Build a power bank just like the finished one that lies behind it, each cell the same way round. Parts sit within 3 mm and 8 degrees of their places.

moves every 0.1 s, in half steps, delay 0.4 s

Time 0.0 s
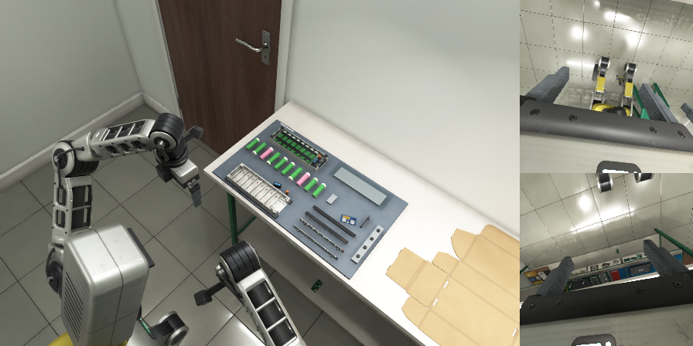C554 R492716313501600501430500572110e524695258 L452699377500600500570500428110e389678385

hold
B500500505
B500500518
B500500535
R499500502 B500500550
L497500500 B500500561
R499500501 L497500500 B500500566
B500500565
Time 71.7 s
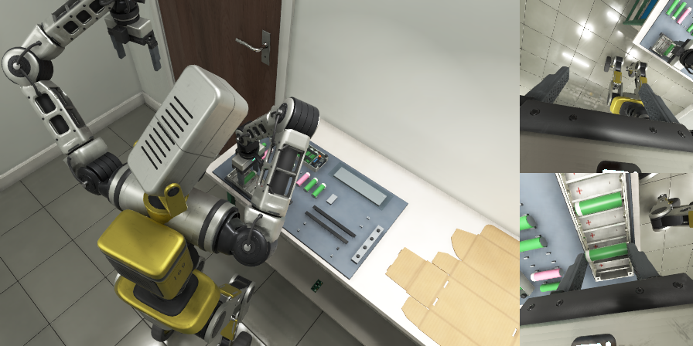C554 R492760432500600500434500425064e520651394 L416662459500600500590500457110e363641424

R498504499
R500510497
R500514497
R500514500
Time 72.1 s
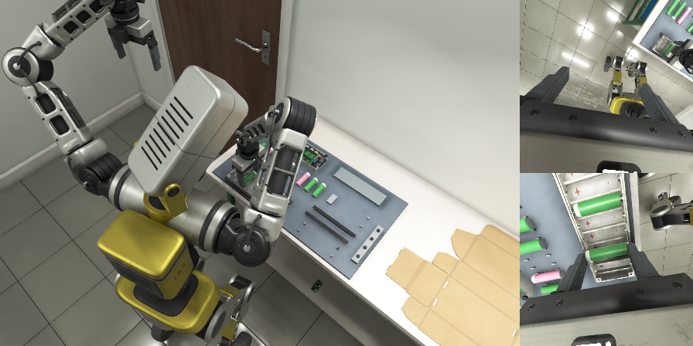C554 R492760432499600500433500425064e520650394 L416662459500600500590500457110e363641424

R499512502500500500514
R500506500500500500507
hold
hold
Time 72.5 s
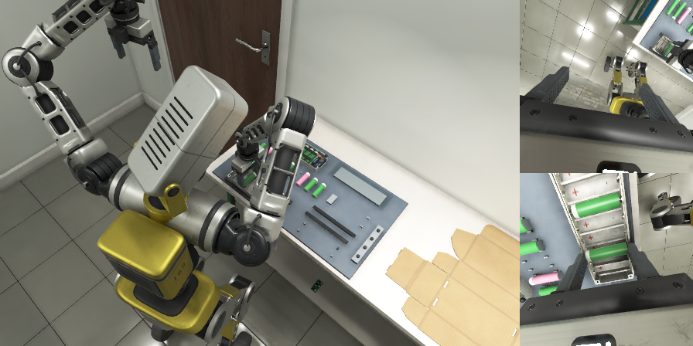C554 R492762432499600500434500425065e519652395 L416662459500600500590500457110e363641424

R500500500
R500498500
R500494500
R500490500
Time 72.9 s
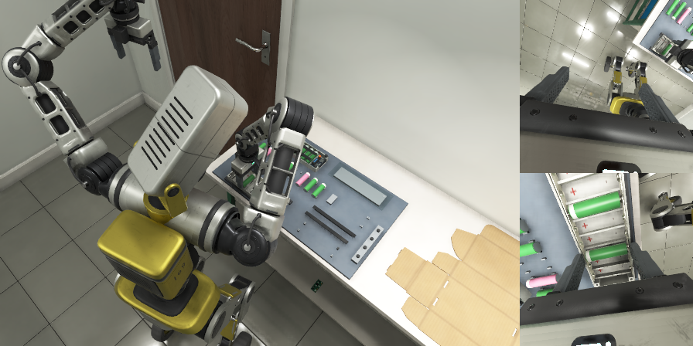C554 R492763432499600500434500425072e519652396 L416662459500600500590500457110e363641424

R500490500
R500494500
hold
R499498502500500500470
hold
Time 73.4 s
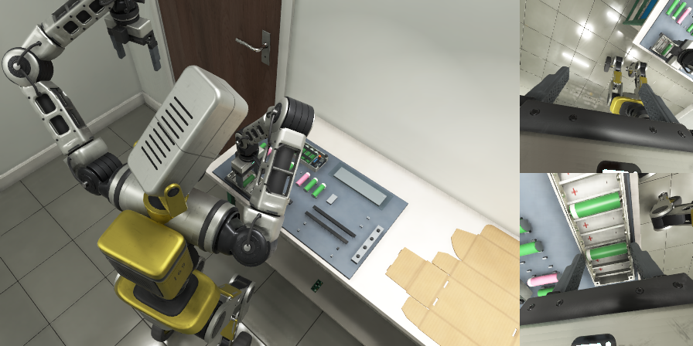C554 R492762432500600500434500425072e519651395 L416662459500600500590500457110e363641424

R500500500
hold
hold
R500504500
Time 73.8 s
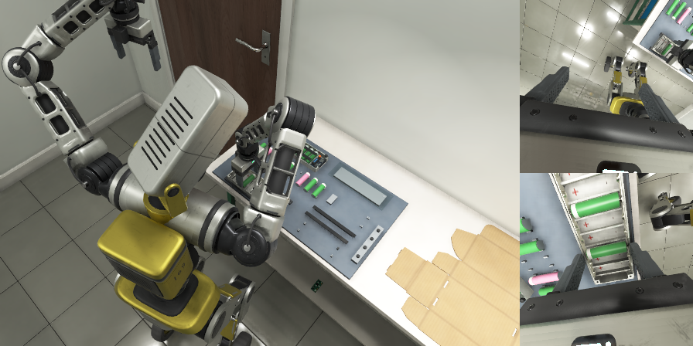C554 R492761432499600500434500425049e519651395 L416662459500600500590500457110e363641424

R500508500
R500512500
R500512500
R501514498
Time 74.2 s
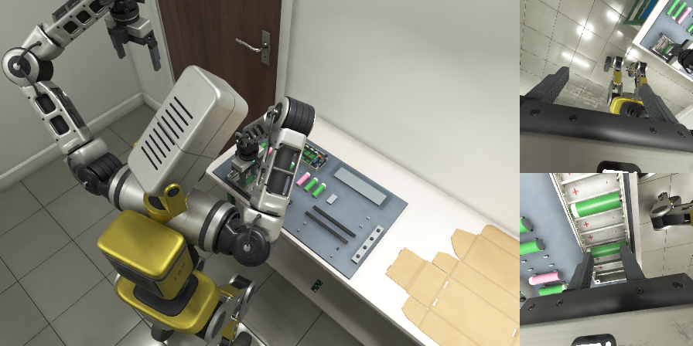C554 R492762432499600500434500425042e519651395 L416662459500600500590500457110e363641424

R501516498
R501514498
hold
R501508498
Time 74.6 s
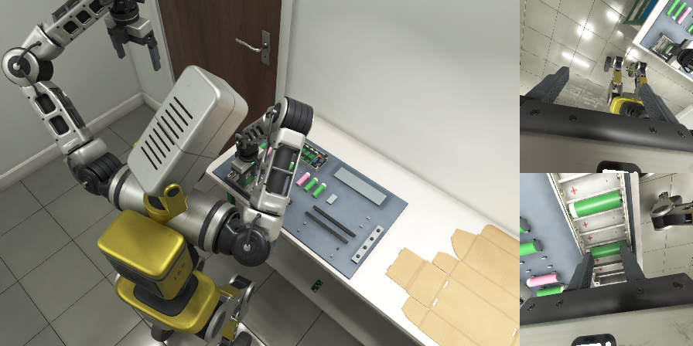C554 R492763432499600501434500425042e519652396 L416662458500600500590500457110e363641424

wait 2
R502494497
R504476498500500500508
R506462525
R513466560500500500514
R519480584
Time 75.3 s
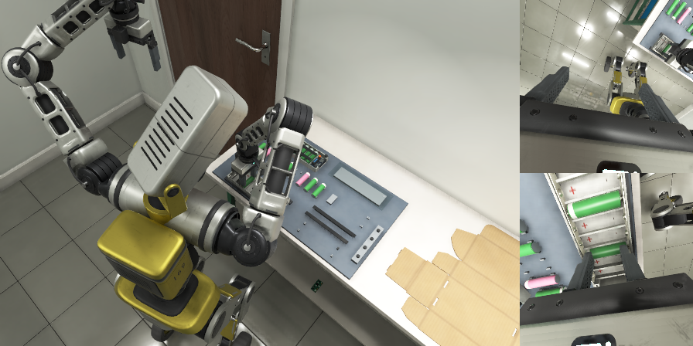C554 R492764432499600501434500425042e519652396 L416662458500600500590500457110e363641424

R522496594500500500510
R521502596
R519504594500500500507
R519508589e495574536
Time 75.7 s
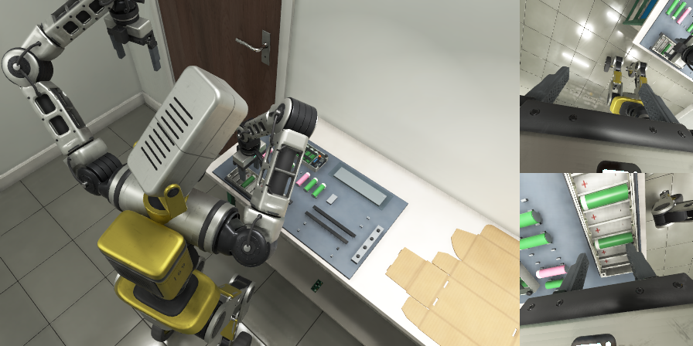C554 R494758440499600501434500425059e522654396 L416662458500600500590500457110e363641424

R519512579e500578530
R514518555e502570521
R507524530e502554514
R502520511e504528505
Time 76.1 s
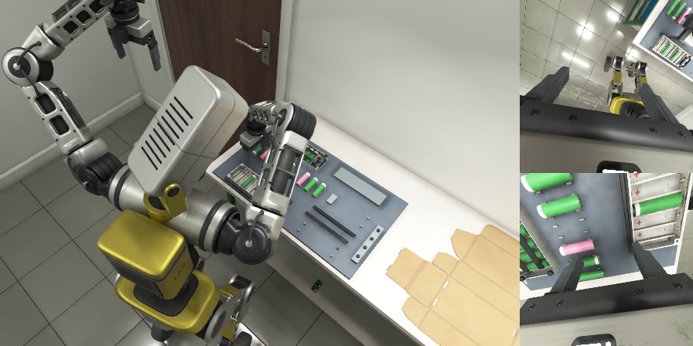C554 R499758460499600500434499425076e521668404 L416662459500600500590500457110e363641424

R500510503e500508503
Re503502500
hold
R500500500
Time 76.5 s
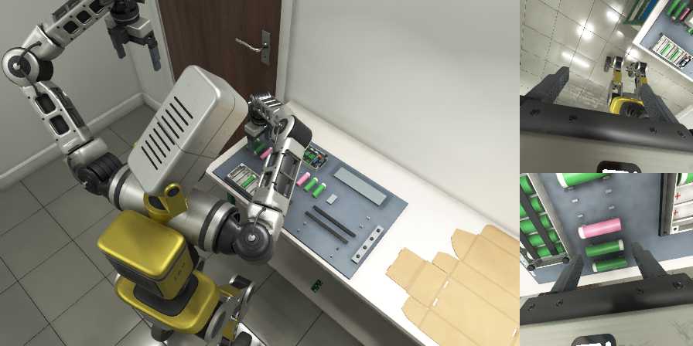C554 R501762470499600500434499425076e522680407 L416662459500600500590500457110e363641424

hold
R499504502
R498510503
R499514502
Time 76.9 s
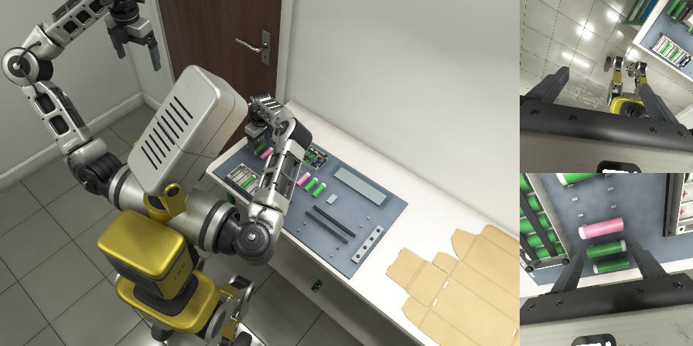C554 R502763470499600500434500425076e522680407 L416662459500600500590500457110e363641424

R500514500
R500510500
hold
hold
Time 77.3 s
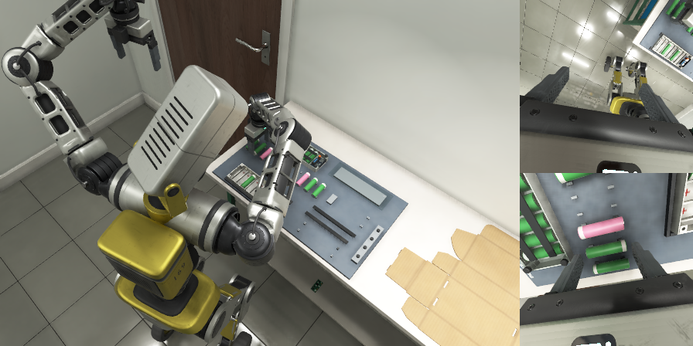C554 R501765471499600500434500425076e521682408 L416662459500600500590500457110e363641424

R500500500500500500460
R500500500500500500460
R502500501500500500460
R500500500500500500490
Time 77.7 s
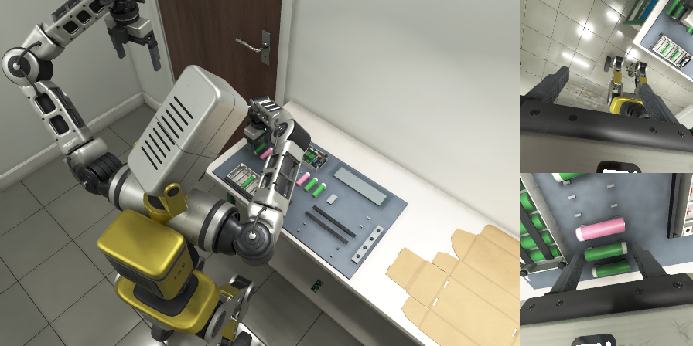C554 R501766471499600500434500425076e521683408 L416662459500600500590500457110e363641424

R500500500500500500490
R500500500500500500490
hold
hold
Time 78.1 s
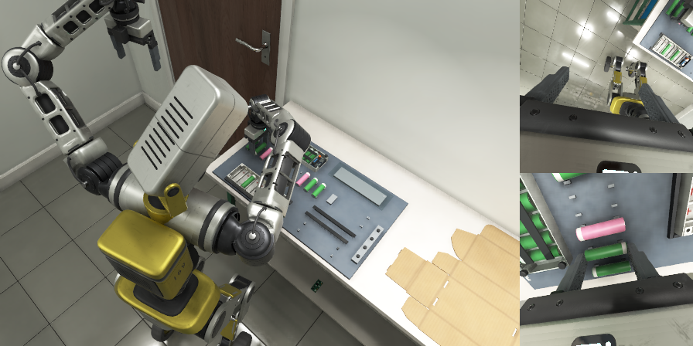C554 R501766471499600500434500425064e521683408 L416662459500600500590500457110e363641424

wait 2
R498478499500492500500
R496458495500482500500
R495454486500462500500
R492466477500440500500
R492478471500430500500
R490486470500428500500
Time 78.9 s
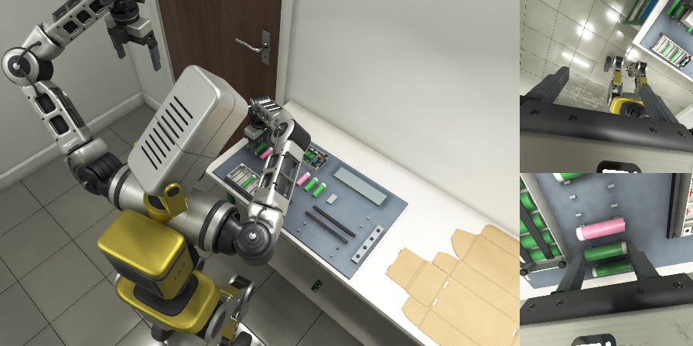C554 R501763471499600500437500423064e522680407 L417662459500600500590500457110e363641424

R489494472500428500500
R489496472500428500500
R492498471500430500500
R492500471500430500500
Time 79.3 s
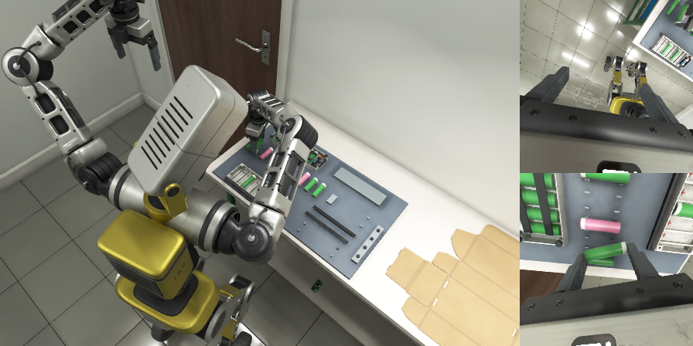C554 R499756466499600500476500403064e527674404 L416662459500600500590500457110e363641424

R490500470500428500500
R489500472498428499500
R489500472498428499500
R489500472499428502500
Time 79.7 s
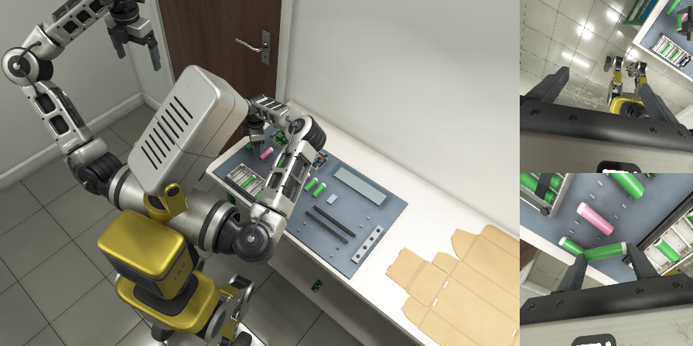C554 R497756460499600500529500404064e531673401 L416662459500600500590500457110e363641424

R492500471499430502500
R492502471500430500500e512494491
R490502470500428500500
R489502472500428500500
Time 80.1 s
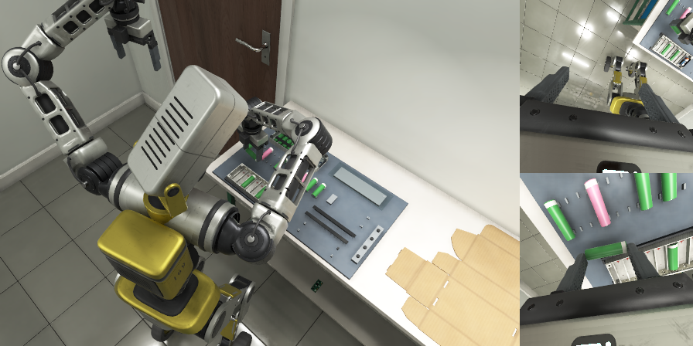C554 R495756454500600500575500433064e535673400 L416662459500600500590500457110e363641424

R490502473500428500500
R490502473500428500500
R490500473500428500500
R490500473500430500500
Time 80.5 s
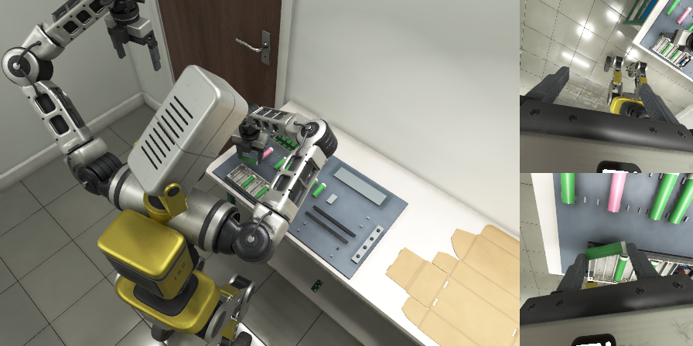C554 R492756447500600499598500481064e537673398 L416662459500600500590500457110e363641424

R490502473500430500500
R490508473500432500500
R492518477499446502500
R494524485497466500500
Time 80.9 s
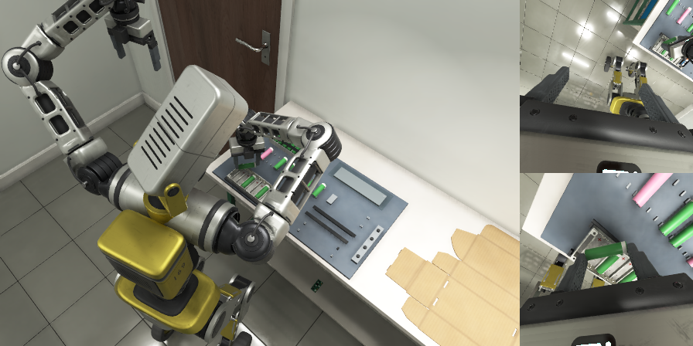C554 R490756441500600500594500535064e540674396 L416662459500600500590500457110e363641424

R498516493498484499500
R498504499500494500500
hold
R500500500
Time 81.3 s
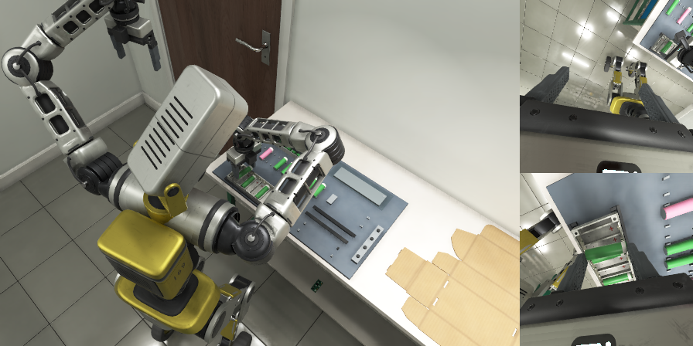C554 R488759436500600499570501572064e542677396 L416662459500600500590500457110e363641424

R500502500500500500507
R501504498
R503506500
R502510501
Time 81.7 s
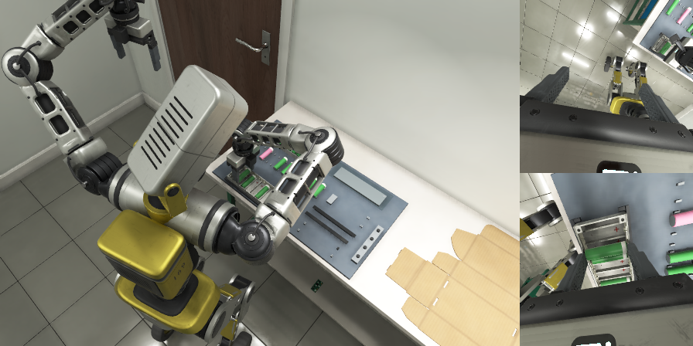C554 R488760436500600499566501575064e542677396 L416662459500600500590500457110e363641424

R499514502
R500512500e495500504
R502508501501500498514
R502504501501500498506
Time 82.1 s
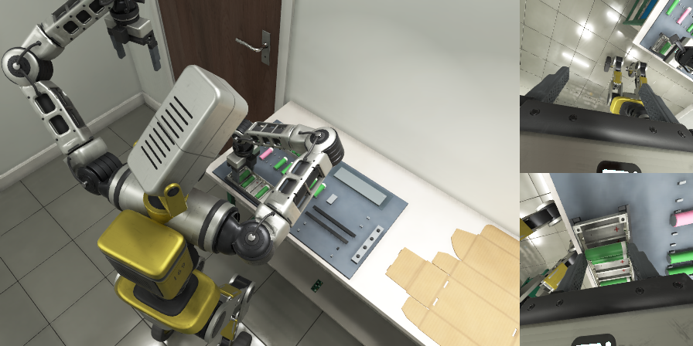C554 R488761436500600499566501575064e542678396 L416662459500600500590500457110e363641424

hold
hold
R500500500
R500496500
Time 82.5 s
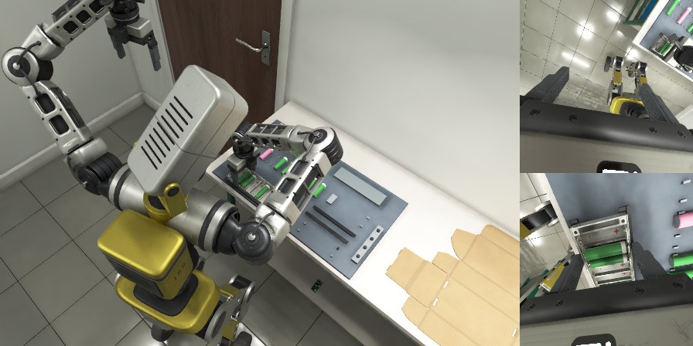C554 R488763436501600499566500575079e541678397 L416662459500600500590500457110e363641424

R499492502
R499490502
R499490502
hold
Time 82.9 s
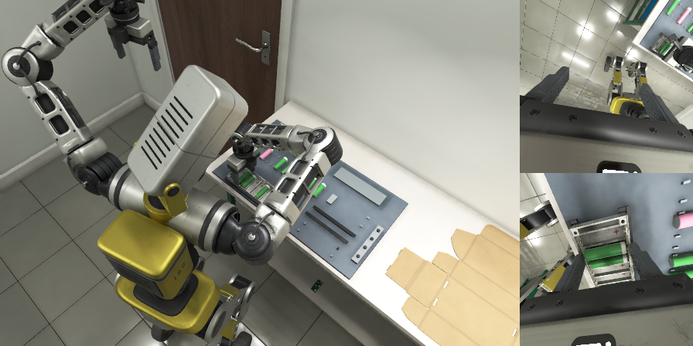C554 R488763436501600499566500575071e541678397 L416662459500600500590500457110e363641424

hold
R499500502500500500471
hold
R498500499
